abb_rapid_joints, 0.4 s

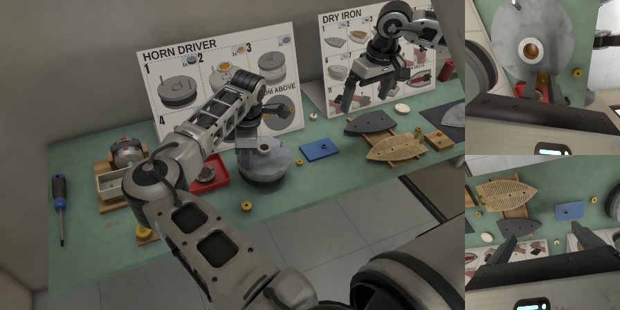R joints 91 48 -86 90 -89 95 -138, 490 -256 157, 0 0 -100, 0 100 0, 110. L joints 82 19 -86 77 82 -89 121, 507 70 80, 0 0 -100, -90 44 0, 22. Torso joints 380. Base. Camera 37 322 677, 61 -28 -74, -43 -90 -1
T_ROB_R: MoveAbsJ [91.3,48.4,-85.9,90.2,-89.2,95.0,-138.2], vmax, fine, tool0;
T_ROB_R: g_MoveTo 110.0;
T_ROB_L: MoveAbsJ [81.7,19.4,-85.8,76.9,82.0,-89.5,120.9], vmax, fine, tool0;
T_ROB_L: g_MoveTo 22.3;
Set_torso [379.8];
Set_base [0.0,0.0,0.0];

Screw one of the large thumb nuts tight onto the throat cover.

T_ROB_R: MoveAbsJ [91.5,48.4,-85.8,90.1,-89.1,95.2,-138.2], vmax, fine, tool0;
T_ROB_L: MoveAbsJ [83.4,19.5,-88.1,76.9,84.0,-88.1,65.2], vmax, fine, tool0;
T_ROB_L: g_MoveTo 12.3;
Set_torso [378.3];
Set_base [-0.1,0.0,0.0];
